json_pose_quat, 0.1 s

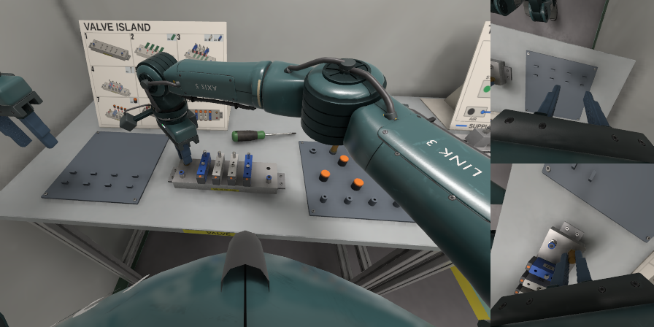R 474 152 48, -1 1 -100, 78 63 0, 14. L 415 409 155, 1 0 -100, 7 100 0, 45. Base. Head 0 48. Camera 108 0 428, 67 0 -74, 0 -100 0
{"right": {"position": [0.474, 0.152, 0.048], "rotation": [0.004, -0.430, -0.903, -0.001], "gripper": 0.014}, "left": {"position": [0.415, 0.409, 0.155], "rotation": [0.005, 0.037, 0.999, 0.000], "gripper": 0.045}, "base": [0.000, 0.000, 0.000], "head": [0.000, 0.838]}

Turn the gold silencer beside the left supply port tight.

{"right": {"position": [0.474, 0.151, 0.048], "rotation": [0.004, -0.629, -0.777, -0.002], "gripper": 0.008}}
